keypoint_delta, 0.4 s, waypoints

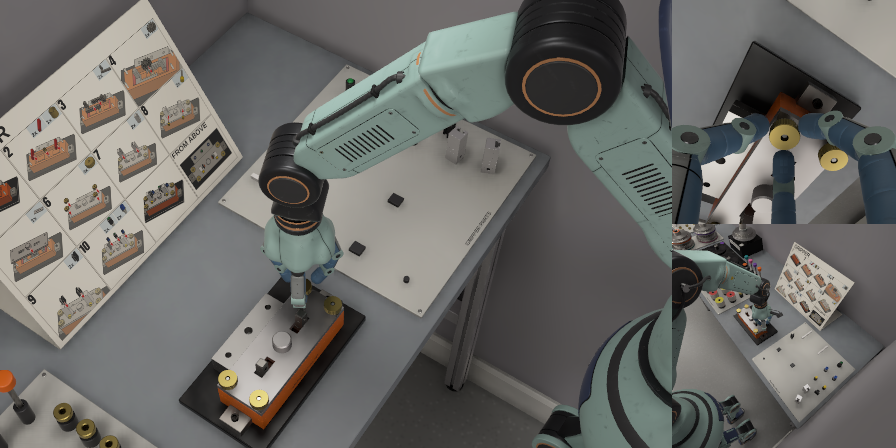R -44 1074 674, 0 100 0, 84 0 -55, 27, tips 0 -21 146, 18 11 147, -19 10 147. Base. Camera 1153, 0 81 58, 100 0 0

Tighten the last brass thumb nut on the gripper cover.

R500504500500500491500500509t500500500i500500500m500500500 B500500500
